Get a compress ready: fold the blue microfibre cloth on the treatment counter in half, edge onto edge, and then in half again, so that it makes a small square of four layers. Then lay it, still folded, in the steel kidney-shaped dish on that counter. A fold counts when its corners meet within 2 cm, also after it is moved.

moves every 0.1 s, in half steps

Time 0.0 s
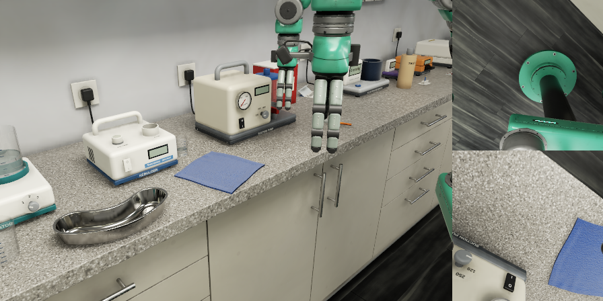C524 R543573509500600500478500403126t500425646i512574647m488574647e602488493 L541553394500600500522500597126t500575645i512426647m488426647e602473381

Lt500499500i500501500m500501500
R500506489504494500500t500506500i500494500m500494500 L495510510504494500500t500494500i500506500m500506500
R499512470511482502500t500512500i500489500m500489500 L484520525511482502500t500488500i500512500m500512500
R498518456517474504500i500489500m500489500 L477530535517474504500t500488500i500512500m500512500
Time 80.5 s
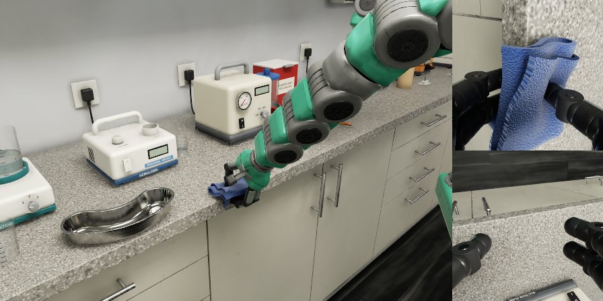C524 R583570502474594478428466439062t500460646i512539647m488539647e655479496 L503614446459578548450437559025t500521645i512479646m488480646e563513384

L504488494t500488496i500510497m500510497
L504492494t500489496m500509497
L504494494i500507498m500507498
L504494494t500492497
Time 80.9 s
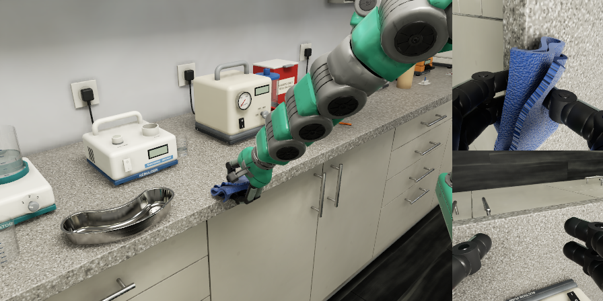C524 R583570502474594478428466439062t500460646i512539647m488539647e655479496 L504612445459578548450437559013t500515643i512485645m488486645e565511383

L502494495i500506499m500506498
L503496497t500492497
L503500497i500506499m500507498
L501500497t500491497
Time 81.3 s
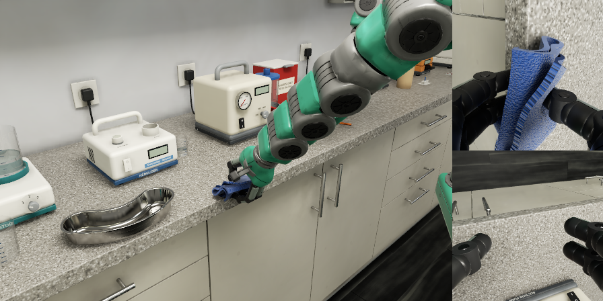C524 R583570502474594478428466439062t500460646i512539647m488539647e655479496 L505611444459578548450437559012t500515644i512486645m488486645e566510382

hold
Li500506498
Lm500507498
Li500507498
Lt500490497
L500496500
L497480503497500497500t500490496m500508498
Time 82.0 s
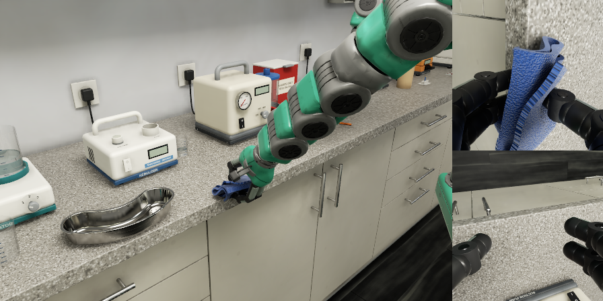C524 R583570502474594478428466439062t500460646i512539647m488539647e655479496 L505610444459578548449437559011t500514644i512486646m488486645e566510382

L494460507493500494500t500490496i500508498
L492448512491502493500
L491448514493502492500m500509497e518464542
L486450518493500494500t500489496i500508497e512470536
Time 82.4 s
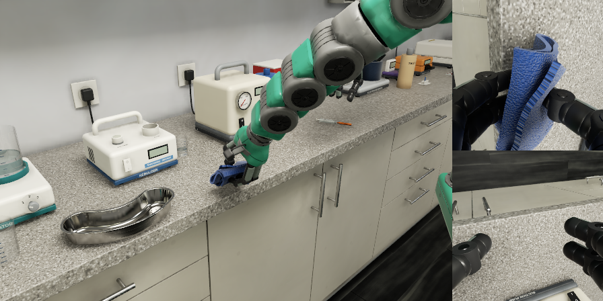C524 R583570502474594478428466439062t500460646i512539647m488539647e655479496 L503600446463582544447443563011t500514644i512486646m488486646e570502391

L484452519493500494500e507476536
L482452520494500496500e506478538
L483452522496500495500
L485456521496500495500i500509497
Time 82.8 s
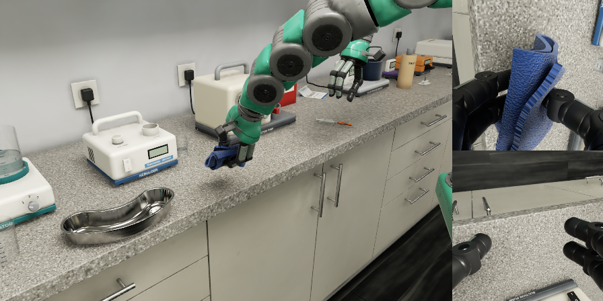C524 R583570502474594478428466439062t500460646i512539647m488539647e655479496 L500590450466585540445448565011t500514645i512486646m488486646e572497399

L482458520497500497500
L492478512
L495490504m500510497
L500498500500500500500
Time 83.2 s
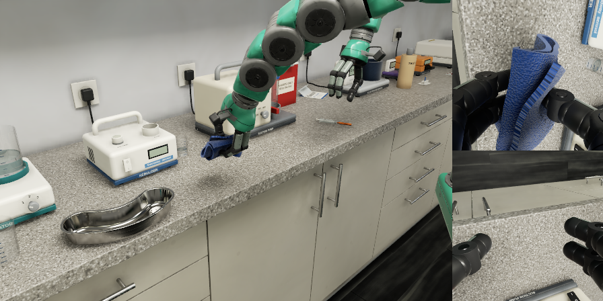C524 R583570502474594478428466439062t500460646i512539647m488539647e655479496 L498586452467586539444449566011t500514645i512486646m488486646e571496403

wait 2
Lt500489495
hold
L500502500503500501500
L497520503509500507500
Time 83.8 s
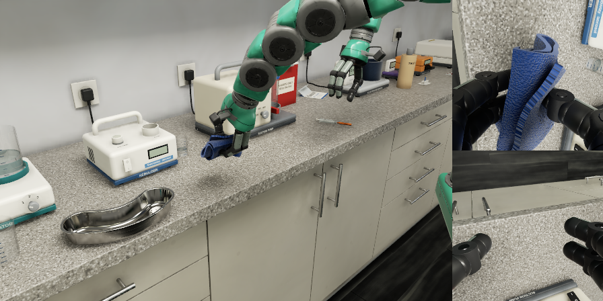C524 R583570502474594478428466439062t500460646i512539647m488539647e655479496 L498586452467586539444449566011t500514645i512486646m488486646e571496402

L492540507516500513500
L489550511520500518500
L490550513520500518500
L491542514517500515500
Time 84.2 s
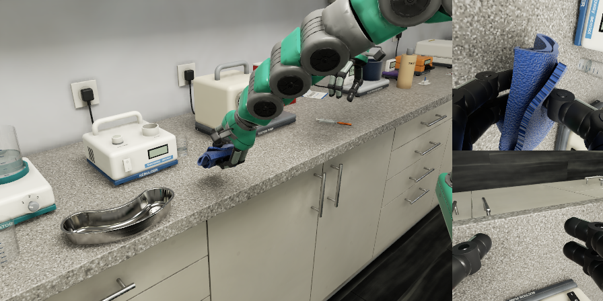C524 R583570502474594478428465439062t500460646i512539647m488539647e655479496 L495595455458576549451435558010t500514645i512487646m488487646e567503393

L492538514511500511500
L488530513507500508500
L487528516507500506500
L487530516508500505500
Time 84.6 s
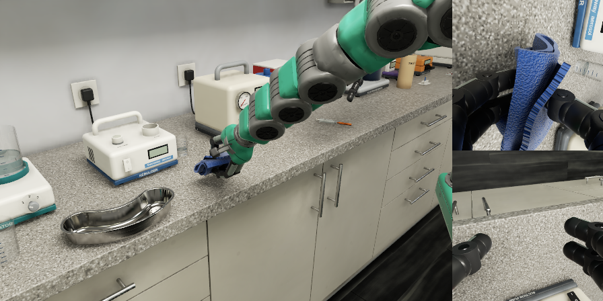C524 R583570502474594478428466439062t500460646i512539647m488539647e655479496 L493602458454571554455429554010t500514645i512487646m488487646e561511388

L489528515507498506500
L490518508504498505500
hold
hold
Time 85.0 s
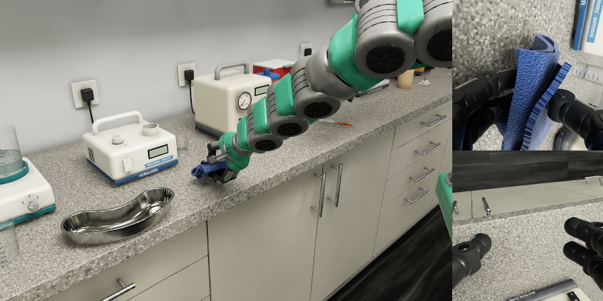C524 R583570502474594478428466439062t500460646i512539647m488539647e655479496 L491605460452567556456426552010t500515645i512487646m488487646e558517386

hold
hold
L501498502t500490496i500506498m500507497
L501496502503500501500t500498498i500500499m500500499
L501494502t500506500i500493500m500492500
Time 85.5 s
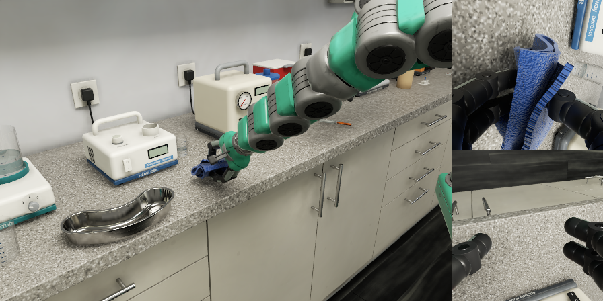C524 R583570502474594478428466439062t500460646i512539647m488539647e655479496 L491605460452567557457426551013t500516645i512486646m488486646e558517386

L500492500t500509501i500491501m500490501
L500492500t500509501i500491501m500491501
L500492500i500494501m500494501
Lt500502500i500498500m500498500
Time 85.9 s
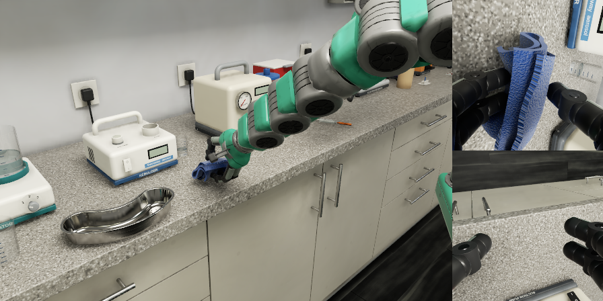C524 R583570502474594478428466439062t500460646i512539647m488539647e655479496 L491603460452567557457425551031t500525646i512477647m488477647e559516386

hold
Lt500499500m500501500
hold
hold
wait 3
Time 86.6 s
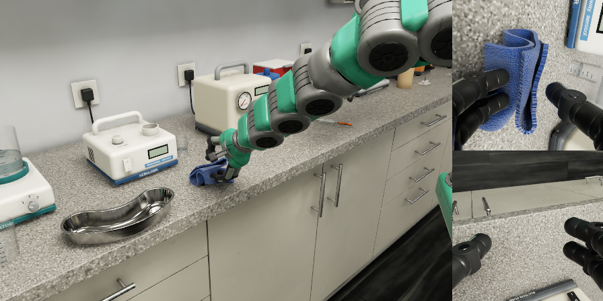C524 R583570502474594478428466439062t500460646i512539647m488539647e655479496 L491603460452567557457425551031t500524646i512477646m488477647e559516386

L493504503494500496500
L485504512491500493500
L484504519493500494500
L484498519497500499500
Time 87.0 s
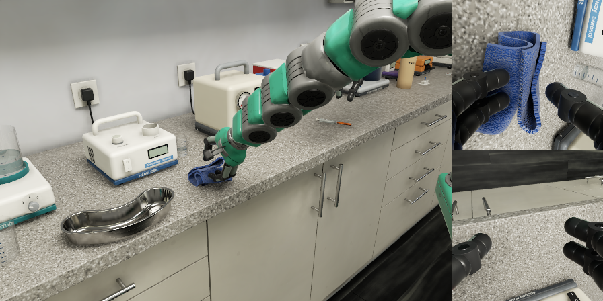C524 R583570502474594478428466439062t500460646i512539647m488539647e655479496 L489604462454571554454429554031t500524646i512477646m488477647e558514393

L487496516
L491496514
L495498508
hold
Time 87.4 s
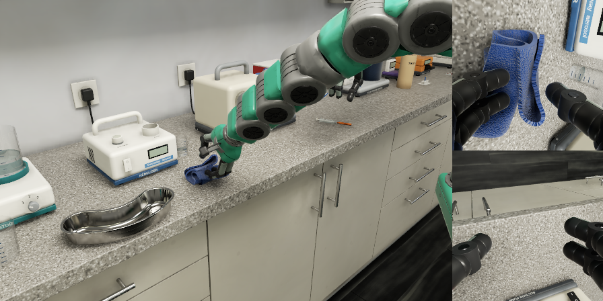C524 R583570502474594478428466439062t500460646i512539647m488539647e655479496 L487603465454571554454429554031t500524646i512477646m488477647e557514397

hold
hold
hold
hold
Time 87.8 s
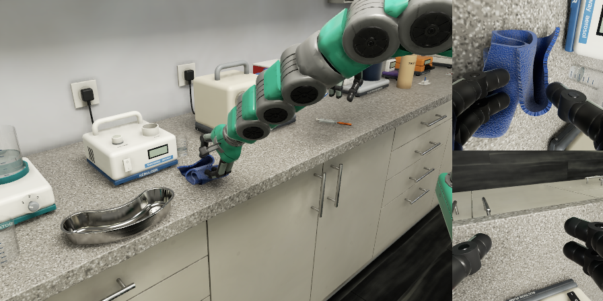C524 R583570502474594478428466439062t500460646i512539647m488539647e655479496 L487603465454571554454429554031t500524646i512477646m488477647e557514396

hold
hold
hold
hold
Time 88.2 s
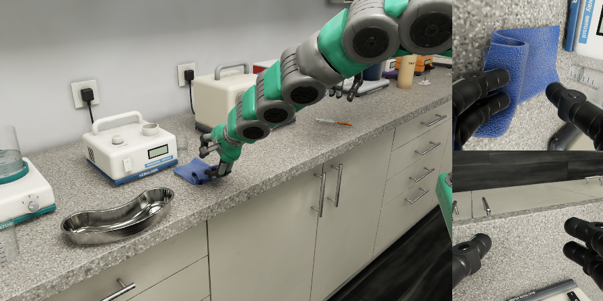C524 R583570502474594478428466439062t500460646i512539647m488539647e655479496 L487603465454571554454429554031t500524646i512477646m488477647e557514396

hold
hold
hold
L497498499489500489500t500502500i500498500m500498500
L496496500478500481500t500507500i500493500m500493500
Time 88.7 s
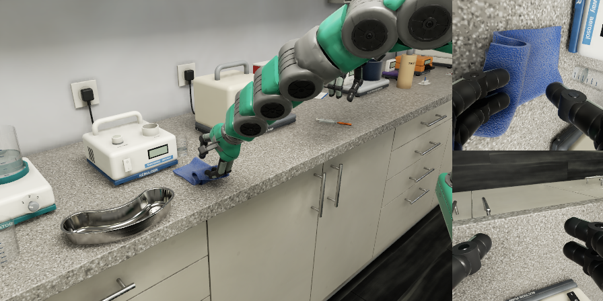C524 R583570502474594478428466439062t500460646i512539647m488539647e655479496 L487603465458575550451434557032t500525646i512476646m488476647e557513399

L494496502472500477500t500513500i500487500m500487500e504476588
L499500503471500475500t500516500i500483500m500483500e495492577
L496494501471500475500t500518500i500481500m500481500
L496494501472500477500t500516500i500483500m500483500
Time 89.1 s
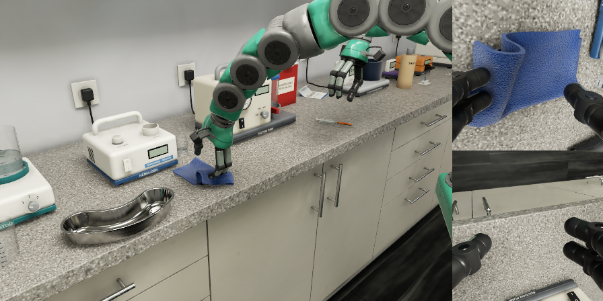C524 R583570502474594478428466439062t500460646i512539647m488539647e655479496 L487602465472590533442457569069t500543646i512458647m488458647e557510416

L497500503474500476500
L499506503474500476500m500494499
L497506503474500476500
L494508502474500478500
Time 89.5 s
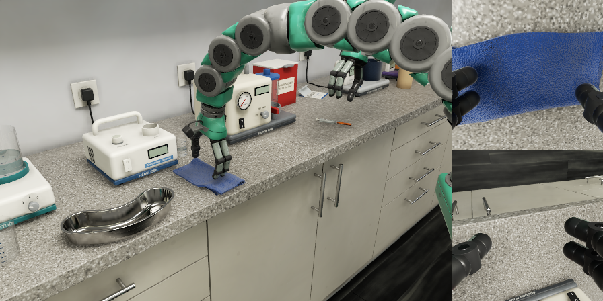C524 R583570502474594478428466439062t500460646i512539647m488539647e655479496 L486603465488598514436481575084t500551646i512450647m488450647e549516425

L494504502475500480500
L494504502477500479500e443558535
L496508500481500484500
L500514496487500488500
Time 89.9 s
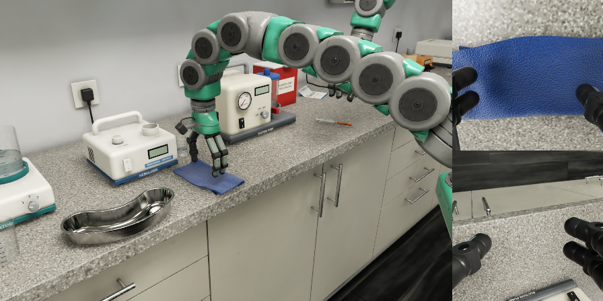C524 R583570502474594478428466439062t500460646i512539647m488539647e655479496 L486605464500600499435501576085t500551646i512449647m488449646e539526431

L504518494490500491500
L503514497493500494500
L504518499493500494500e489522517
L503518497493500494500e490522519
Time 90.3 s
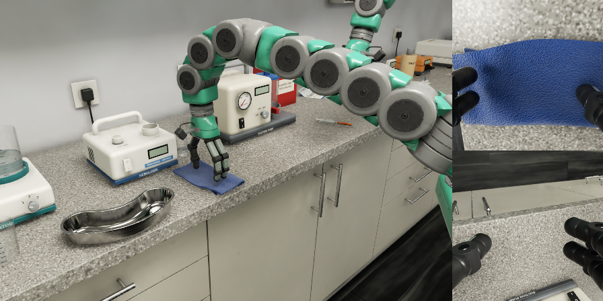C524 R583570502474594478428466439062t500460646i512539647m488539647e655479496 L487608464505600494435508576085t500551646i512450647m488449646e536531433

L509512490494500496500e500506511
L515504479
L521500477
L519502478
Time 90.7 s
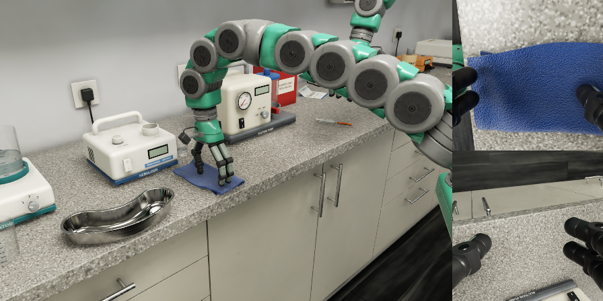C524 R583570502474594478428466439062t500460646i512539647m488539647e655479496 L490609460506599492435510576085t500551646i512450647m488449646e538529433

L520498475
L523498472
L523498472
L525498471
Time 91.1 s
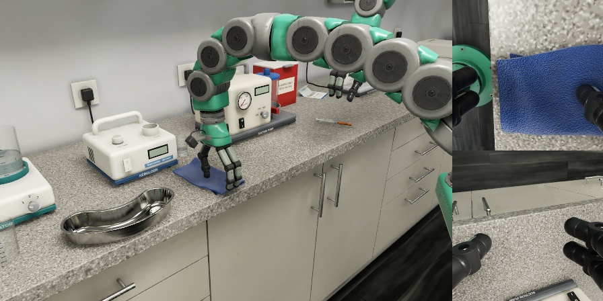C524 R583570502474594478428466439062t500460646i512539647m488539647e655479496 L495609454506599492435510576085t500551646i512450647m488449646e542523430

L525494471
L525498471
L525496471
L525498471
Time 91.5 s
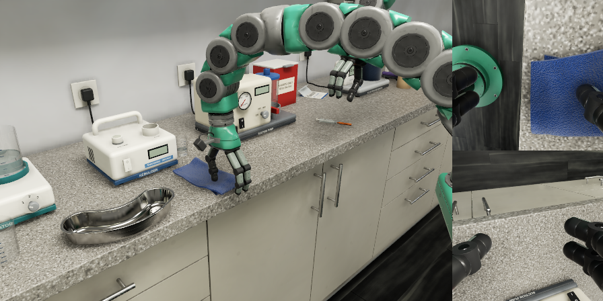C524 R583570502474594478428466439062t500460646i512539647m488539647e655479496 L500608448506600492435510576085t500551646i512450647m488449646e547517426

L516498481
L507500491
hold
hold
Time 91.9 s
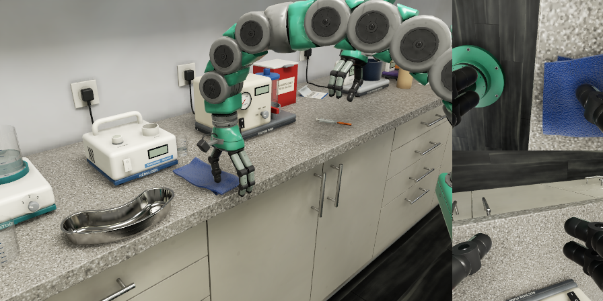C524 R583570502474594478428466439062t500460646i512539647m488539647e655479496 L502608446506599492435510576085t500551646i512450647m488449646e549515424

L476496505498512505500
L453492512494524513500
L437490516491530516500
L431490516492532518500
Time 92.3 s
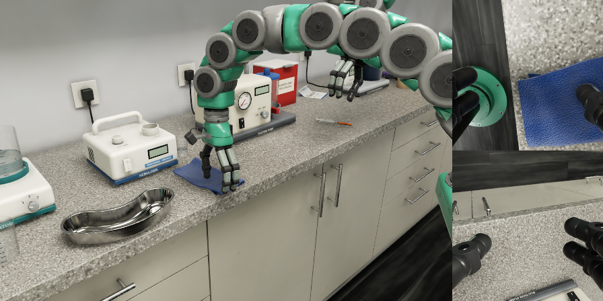C524 R583570502474594478428466439062t500460646i512539647m488539647e655479496 L492606448497599488448509585085t500551646i512450647m488449646e547517428

L427494517493534520500
L424500521493534520500
L414508522493534520500
L409518525495532519500
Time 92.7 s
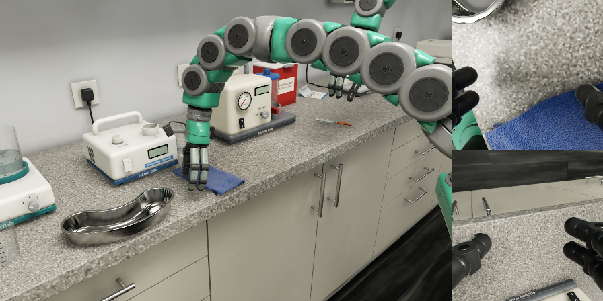C524 R583570502474594478428466439062t500460646i512539647m488539647e655479496 L474607452481597485469508595085t500551646i512450647m488449646e543525432

L421516524496526517500
L442516516496518512500
L467508509498510507500
L488502502500504504500
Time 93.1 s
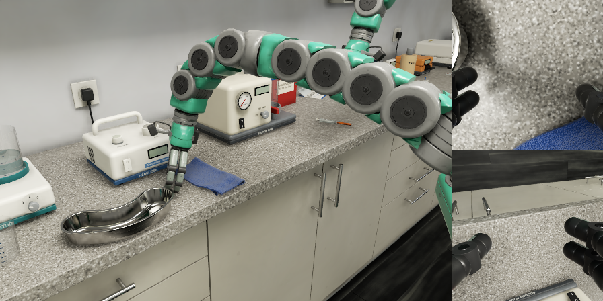C524 R583570502474594478428466439062t500460646i512539647m488539647e655479496 L464609456473595486479509597085t500551646i512450647m488449646e537533434

hold
hold
L507510506
L509516512
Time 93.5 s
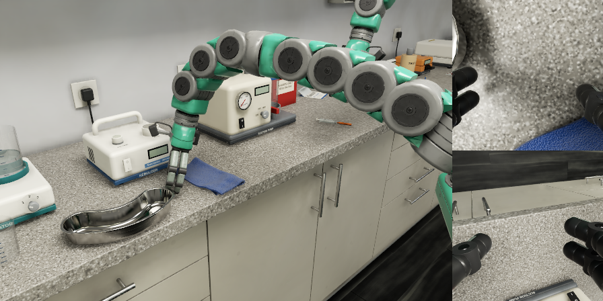C524 R583570502474594478428466439062t500460646i512539647m488539647e655479496 L465611456472595485479509597085t500551646i512450647m488449646e537533434

L510516515
L508510514
L506506517503502501500
L504502516
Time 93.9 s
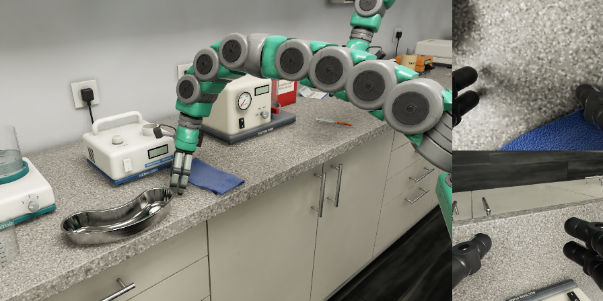C524 R583570502474594478428466439062t500460646i512539647m488539647e655479496 L466613459471595487480508598084t500551646i512450647m488449646e539534436

L504502516500500500500t500501499
L504500516
L504500516
L503500514t500501500
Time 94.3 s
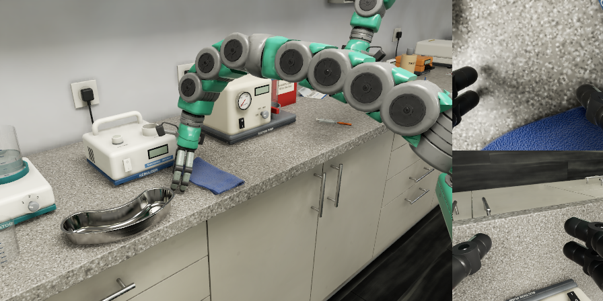C524 R583570502474594478428466439062t500460646i512539647m488539647e655479496 L467612462471595486480508598085t500551645i512450647m488449646e539535438

L501502508
hold
hold
hold
L499486492t500494500i500506500m500506500
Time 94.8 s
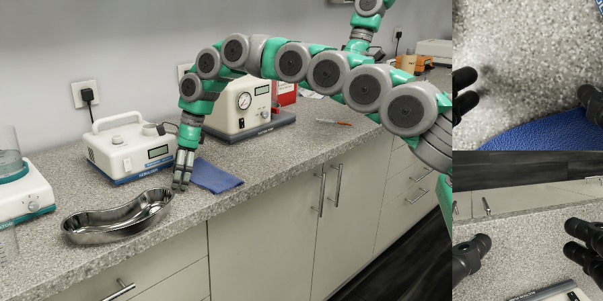C524 R583570502474594478428466439062t500460646i512539647m488539647e655479496 L467613463471595486480508598086t500552645i512450647m488449646e539535439

L501470485t500488500i500511500m500512500
L515468479511494500500t500497500i500502500m500502500
L533474479522488500500t500494500i500504500m500504500
L545474478529486502500t500502500i500503500m500503500
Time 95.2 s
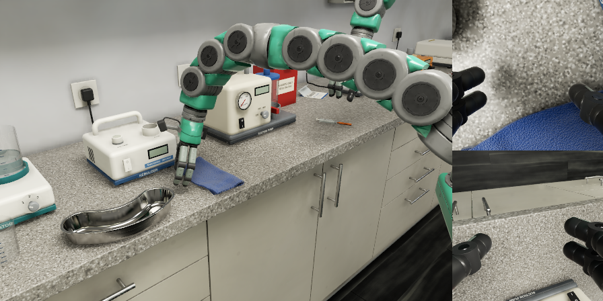C524 R583570502474594478428466439062t500460646i512539647m488539647e655479496 L470607459471595492476501597073t500545645i512455647m488455646e543526434

L552480478530486501500t500499500i500505500m500505500
L555484477532484500500t500497500i500504500m500504500
L553484477532482500500t500495500
L554488479530484501500t500490499i500506499m500506499
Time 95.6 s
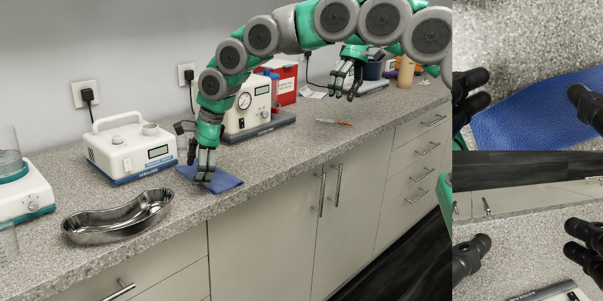C524 R583570502474594478428466439062t500460646i512539647m488539647e655479496 L481604455470595510465479591065t500542645i512460647m488460646e554512422

L553492477530484499500t500499500i500501500m500501500
L554496479532484499500t500501500
L554502479532484499500t500503501
L554502479532484500500t500501500
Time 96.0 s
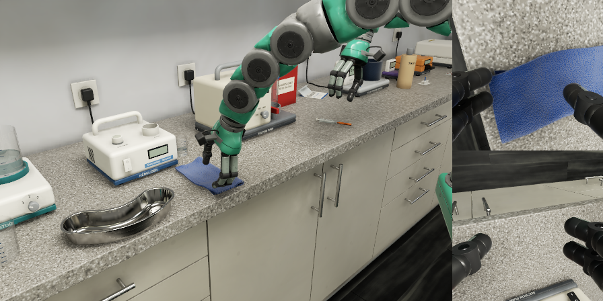C524 R583570502474594478428465439062t500460646i512539647m488539647e655479497 L492603451467590528455459579062t500540645i512462647m488462646e562505408

L555504481530486501500
L551504482528486500500
L542504486523488500500
L524502491515492499500
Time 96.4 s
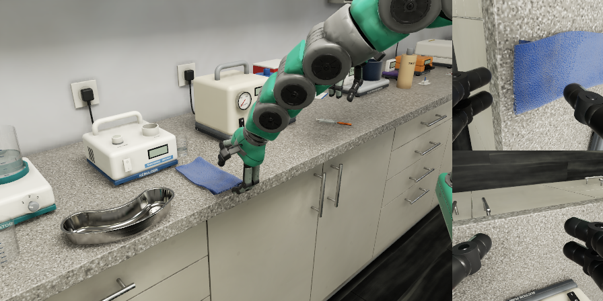C524 R583570502474594478428465439062t500460646i512539647m488539647e655479497 L503603448463583542448444564062t500540645i512461647m488461646e568504392

L509502496
hold
L500500500
L500504500
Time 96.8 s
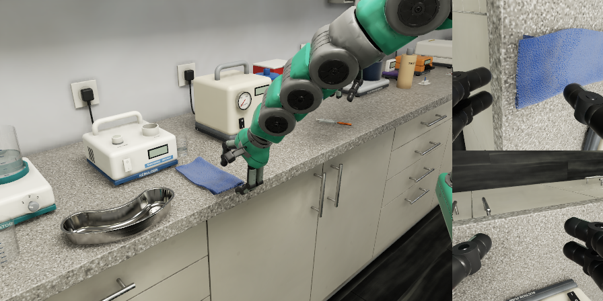C524 R583570502474594478428466439062t500460646i512539647m488539647e655479496 L504603447463582544447443563062t500540645i512461647m488461646e568504390

L498524505
L495544510
L495550510
L495548508501500502500
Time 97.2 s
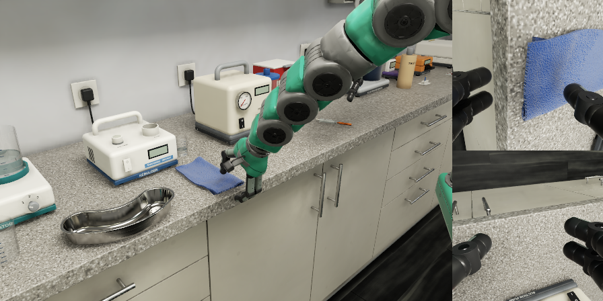C524 R583570502474594478428466439062t500460646i512539647m488539647e655479496 L503611449463582543447443563062t500540645i512461647m488461646e564509392

L496542506
L497534503
L498520501
hold
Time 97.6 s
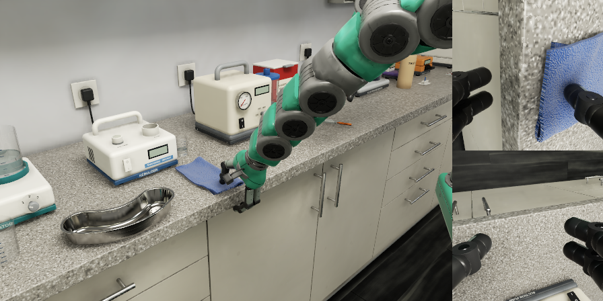C524 R583570502474594478428466439062t500460646i512539647m488539647e655479496 L503618450463582544447442563062t500540645i512461647m488461646e561514392

hold
hold
L500502500
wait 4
L500502500
